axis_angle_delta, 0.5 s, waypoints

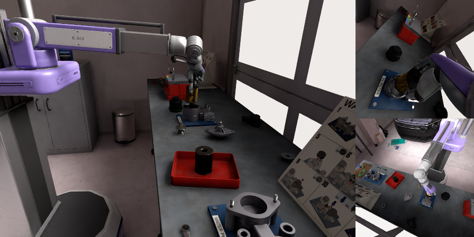R 701 85 166, 0 0 -100, 20 98 0, 50, tips 15 13 123, 24 77 123, 6 78 123, -8 29 64, -17 31 57. Camera 596 -965 431, 3 93 -37, 100 -3 0

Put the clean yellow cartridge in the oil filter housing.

position: 0.0 0.0 -1.2; rotation: -0.23 -0.94 -0.25 0.1; gripper: 3.5; thumb: 0.1 1.8 -0.4; index: -0.2 -1.3 -0.2; middle: 0.0 -1.1 -0.3; ring: -0.1 0.0 -0.1; little: 0.1 0.0 0.1
